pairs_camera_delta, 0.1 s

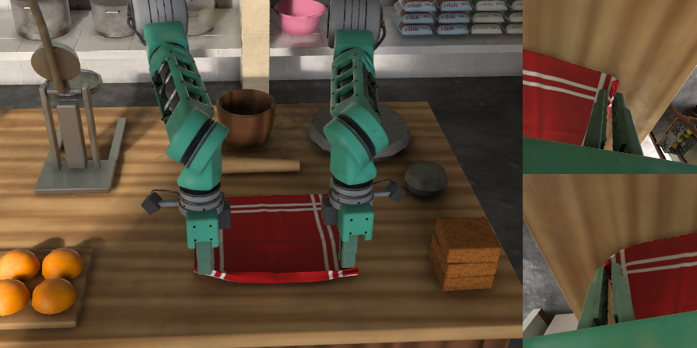R -93 161 1149, 0 86 50, -10 -50 86, 8. L 142 152 1167, 0 86 50, 11 50 -86, 9. Base. Camera 807, 0 -83 -56

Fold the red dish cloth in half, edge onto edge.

R: position x=+1 y=-11 z=-8 grip=+26 | L: position x=-1 y=-11 z=-8 grip=+25 | base forward=+0 left=+0 turn_left=+0.0
